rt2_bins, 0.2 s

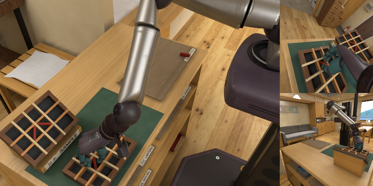R 445 390 47, 1 2 -100, 78 63 2, 19, tips 15 30 124, 24 64 125, 6 64 126, -10 40 66, -21 39 59. Base. Camera 120 689 810, 32 -61 -73, -88 -47 0

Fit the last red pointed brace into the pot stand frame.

0 128 125 137 128 128 126 204 128 128 128 128 128 128 128 128 128 128 128 128 128 128 128 128 128 128
